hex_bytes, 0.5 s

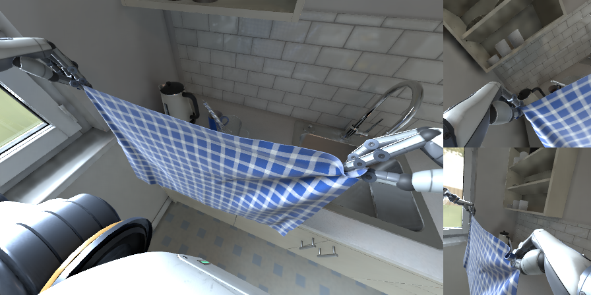R 207 202 117, -66 71 26, -20 -50 84, 0, tips 15 41 125, 22 50 126, 4 48 126, -12 47 122, -27 49 109. L -341 189 340, 23 92 32, -34 38 -86, 0, tips 15 -47 124, 28 -50 126, 3 -49 126, -13 -47 122, -28 -49 109. Head 22 52. Camera 1525, 0 79 61, 100 0 0

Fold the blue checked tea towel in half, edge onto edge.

46397E983800800800FFE8008008008008008008008008008008008008008008007B3575B5E800800800FFF800800800800800800800800800800800800800800800800800
